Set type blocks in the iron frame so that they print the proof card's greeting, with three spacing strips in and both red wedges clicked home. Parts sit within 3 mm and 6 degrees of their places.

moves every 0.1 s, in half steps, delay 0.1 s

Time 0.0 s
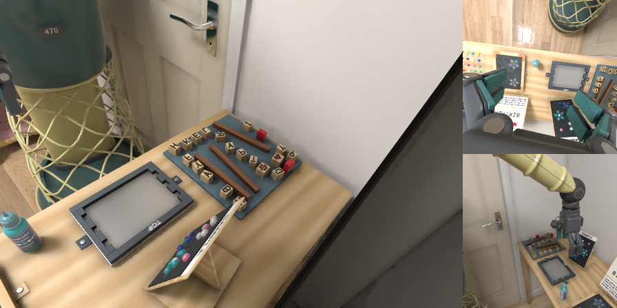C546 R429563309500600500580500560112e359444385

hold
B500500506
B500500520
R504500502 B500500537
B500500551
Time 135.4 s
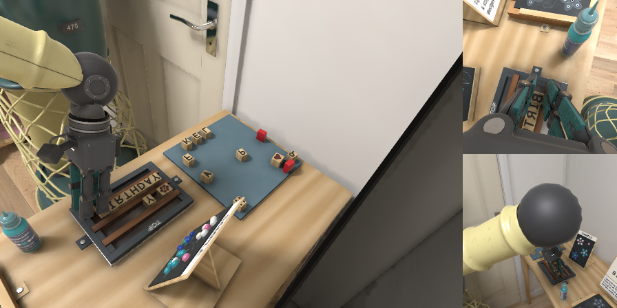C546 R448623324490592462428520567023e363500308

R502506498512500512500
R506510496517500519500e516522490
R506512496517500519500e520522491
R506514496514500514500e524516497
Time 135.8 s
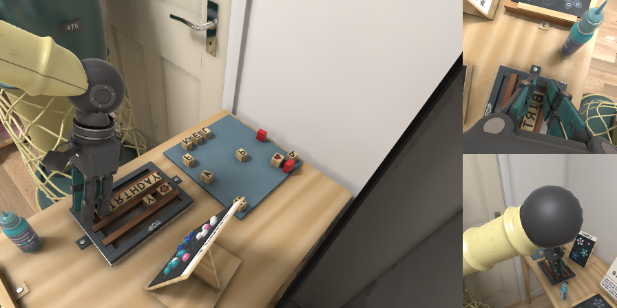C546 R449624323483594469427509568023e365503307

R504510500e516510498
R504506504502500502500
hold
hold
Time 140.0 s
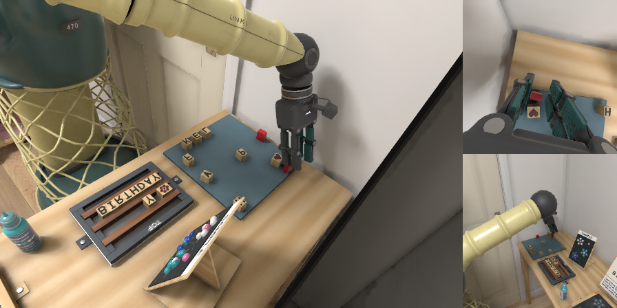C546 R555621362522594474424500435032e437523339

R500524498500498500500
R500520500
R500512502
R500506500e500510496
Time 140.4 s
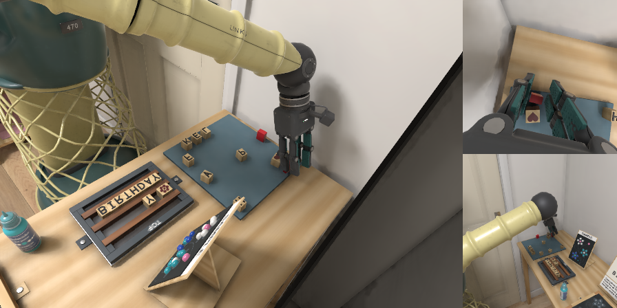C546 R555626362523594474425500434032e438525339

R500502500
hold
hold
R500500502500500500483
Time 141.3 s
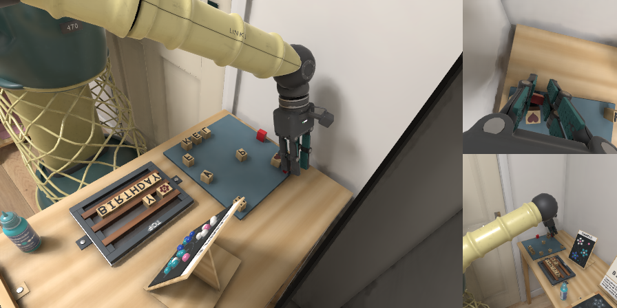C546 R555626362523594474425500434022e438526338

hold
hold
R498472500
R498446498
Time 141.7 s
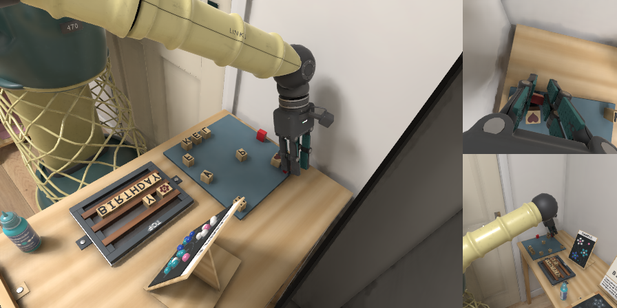C546 R555626362523594474425500434022e438526338

R496442498e488474498
R490462498500504500500
R476480491502510500500
R454488483502518500500
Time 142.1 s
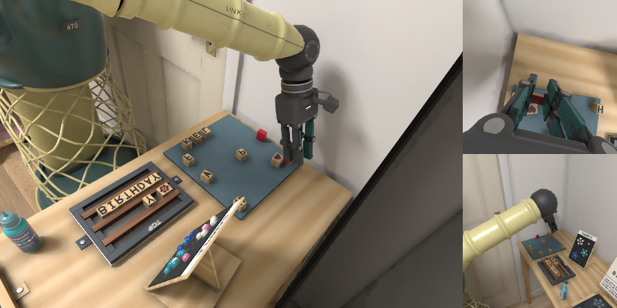C546 R554616361523594474424500435022e435521338

R427492476502528498500e453470469
R405494469502536496500e437466458
R387500461504542496500e427462456
R375500454504548496500e419460456
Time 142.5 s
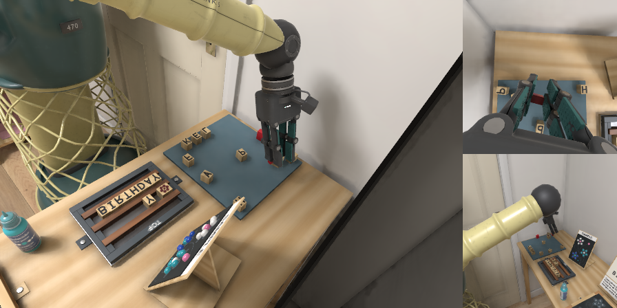C546 R536614355519594471411504454022e421512329

R369496450502552496500e413462455
R367494450502552496500e409464457
R365498448502552496500e405468459
R365500448500552494500e405474463
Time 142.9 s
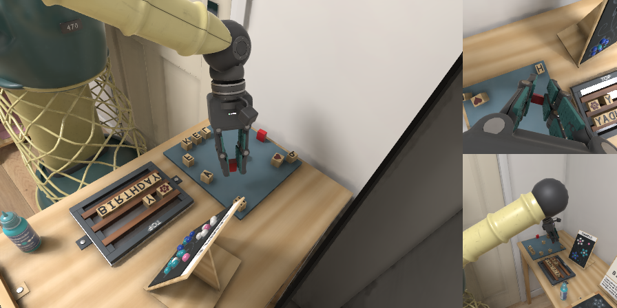C546 R512614346513594467402509485022e406506321

R365502452500552496500e405478465
R365502454498552496500e405482469
R369500454498552496500e405486473
R375500454498550496500e405490475
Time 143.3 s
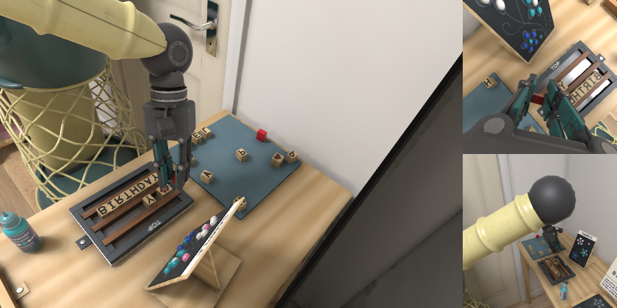C546 R483614335505593464404514523022e384501313

R385500457498546496500e409494477
R397502459496542498500e418500482
R415506464496534500500e436504486
R433512470498528500500e452508489
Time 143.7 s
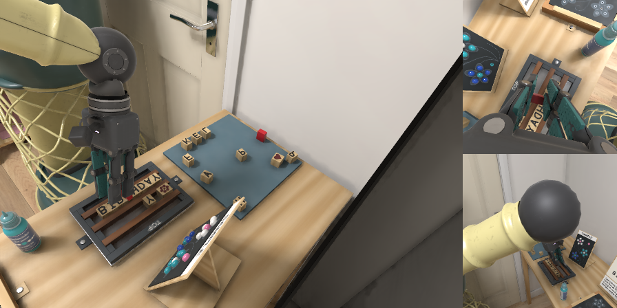C546 R458614326497593462418519553022e364500308

R453516481498520500500e468508491
R466518487498514500500e482510493
R482512493498508500500
R492506498
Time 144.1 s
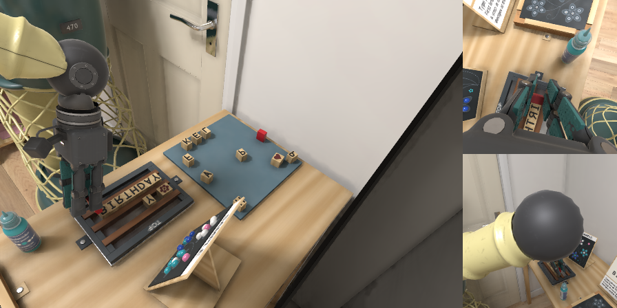C546 R446618321491592462428520566022e355502306

R498504500
hold
hold
R500498500
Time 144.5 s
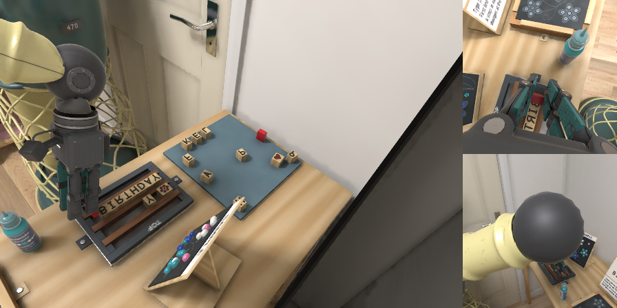C546 R446619320491592462428521566022e356502306

hold
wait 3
R500510500500502500500
R500520500
R500520500
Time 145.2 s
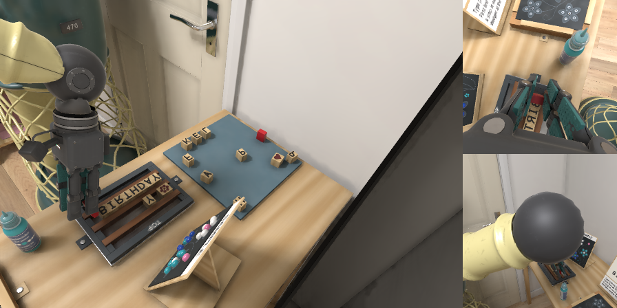C546 R446619320491592462429521567022e356502306

R500516502
R500510502
R500506502
R500502502502500502500
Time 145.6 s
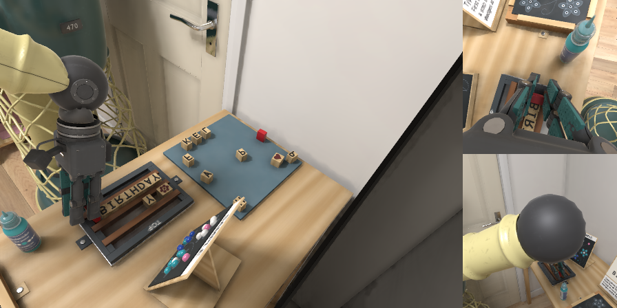C546 R445623320491592462429521567022e358503305

R498502502504500504500
R502504498510500512500e508512494
R506508494517500519500
R508514494519500519500
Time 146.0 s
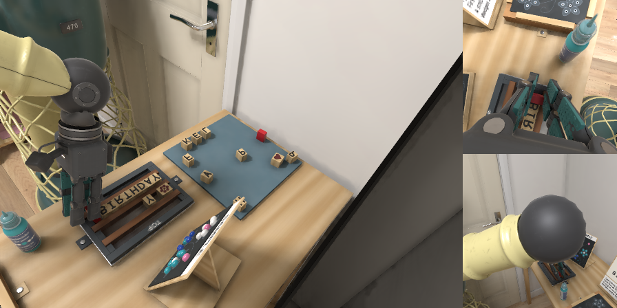C546 R446624320487593465428515568022e359504305

R506512496514500514500
R504508498506500508500
R502506498
R500506500500500500500
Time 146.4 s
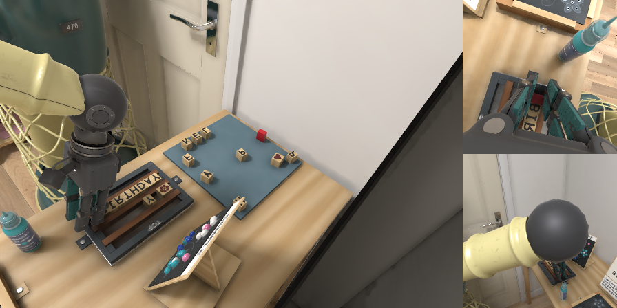C546 R447626319477594475427500569022e363507304

hold
hold
R498502500
R498500500
hold
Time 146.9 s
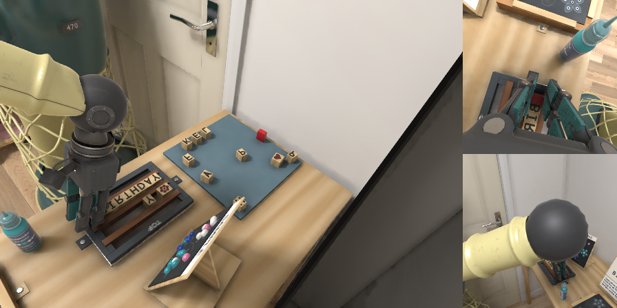C546 R447626319477594475427500568022e363507304

hold
hold
R500498500
R500496502
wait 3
R500498502500500502514
R502500502500500502507
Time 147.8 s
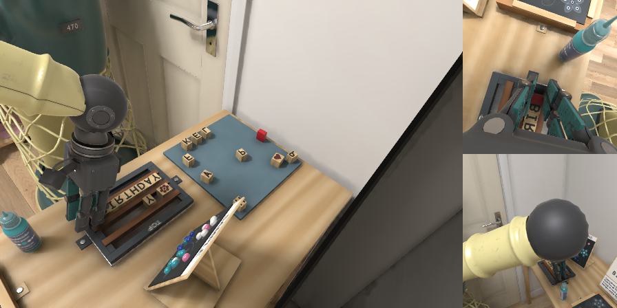C546 R447626319477594475427500569023e364507304

hold
hold
hold
R500498500
hold
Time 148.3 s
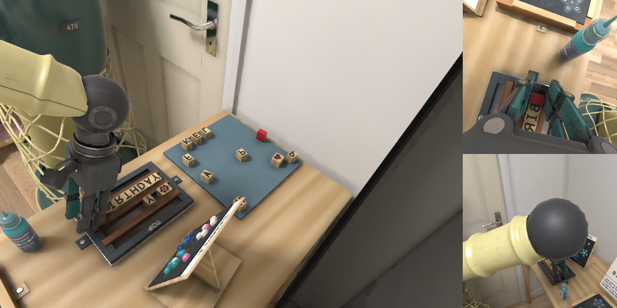C546 R447626319476594475427500569029e364507305

hold
hold
R500480502
R502462502e484486504
R506462504
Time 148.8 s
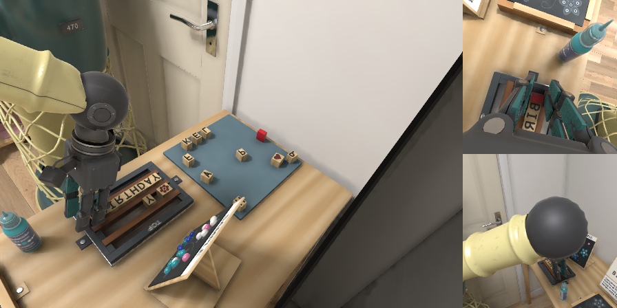C546 R447623319476594475427500568029e364506305

R514478510500502500504
R537490525
R561494544500504500500e568494516
R586498561500506500500e595500525
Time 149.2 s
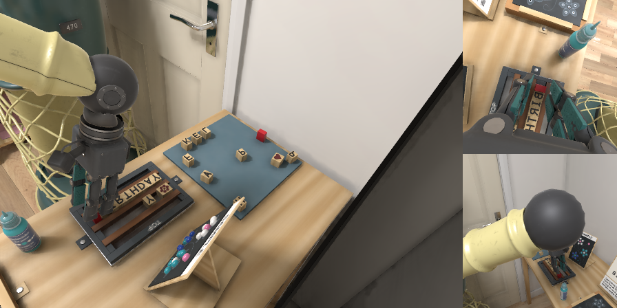C546 R453619323476594475428500569033e366503307

R606504571500508500500e619502535
R620504579500508500500e631506546
R626502586500508500500e631510552
R624498588500508498500e622514558
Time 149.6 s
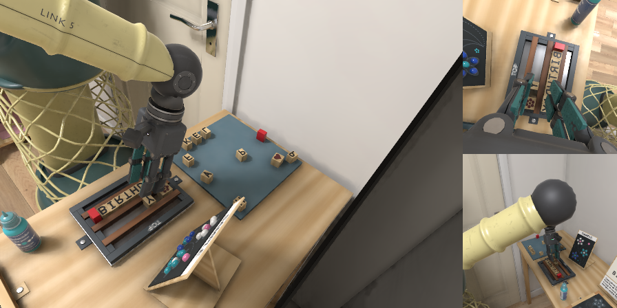C546 R476619339474594477432499573033e390504314

R622496586500508498500e614516561
R618494581500508498500e606518565
R614494579502508498500e600522567
R602502573502506498500e588526563
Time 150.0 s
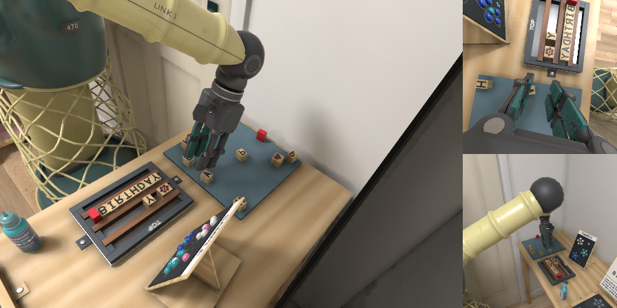C546 R502618357473594478437500578033e416507328

R588510563500506498500e578530556
R567516546e559528544
R547516531500504498500e541522531
R526512517e524516517
